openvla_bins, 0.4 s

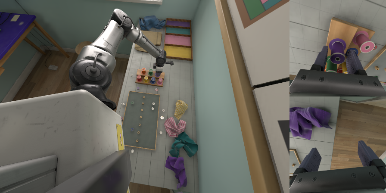R 194 562 495, 0 36 93, 20 91 -35, 94. L 118 -218 862, 0 36 93, -6 93 -36, 48. Head 79 69. Camera 814, 0 -36 -93

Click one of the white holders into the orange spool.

128 128 128 128 128 128 255 124 120 100 128 128 128 92 128 128
